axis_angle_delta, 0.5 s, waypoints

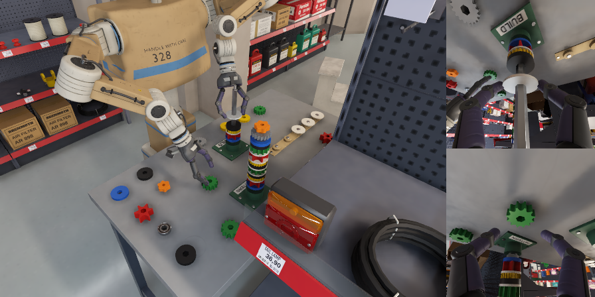R 470 -185 60, 41 28 -87, -58 82 0, 69, tips 0 -43 146, 0 42 147. L 393 22 171, 44 -23 -87, 46 89 -1, 55, tips 0 36 146, 0 -36 146. Base. Camera 987 -646 754, -53 55 -65, 71 70 1

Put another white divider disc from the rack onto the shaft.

right position: 0.0 0.0 0.0; rotation: -0.99 0.09 0.10 0.1; gripper: 6.9; thumb: 0.0 0.0 0.0; index: 0.0 0.0 0.0
left position: 0.1 0.0 -4.1; rotation: -0.80 -0.50 -0.33 0.1; gripper: 4.0; thumb: 0.0 -1.0 -0.2; index: 0.0 1.3 -0.3
